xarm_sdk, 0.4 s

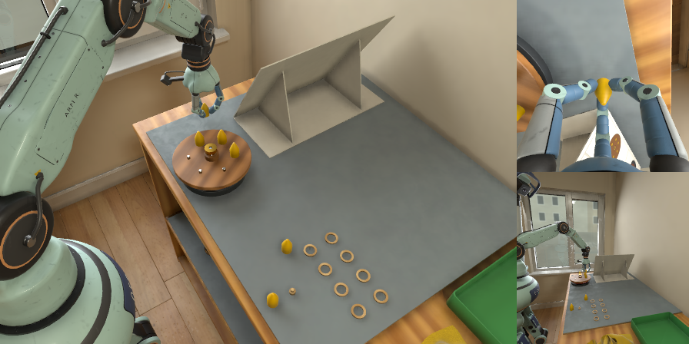R 481 388 62, 0 0 -100, 78 62 0, 17, tips 0 -17 145, 15 9 146, -14 7 146. Base. Camera 144 -459 844, 33 56 -76, 85 -52 -1
arm.set_servo_cartesian([480.7, 388.5, 62.4, -179.9, -0.2, 128.6])
arm.set_gripper_position(103)
arm.move_thumb(0.0, -16.6, 145.1)
arm.move_index(15.2, 8.9, 145.8)
arm.move_middle(-13.7, 7.2, 145.8)
base.move(0.0, 0.0, 0.0)

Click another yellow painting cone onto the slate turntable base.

arm.set_servo_cartesian([456.0, 332.5, 120.5, -180.0, -0.2, 128.6])
arm.set_gripper_position(13)
arm.move_thumb(0.0, 4.9, 132.4)
arm.move_index(-13.8, -8.2, 124.5)
arm.move_middle(15.2, -9.2, 123.5)
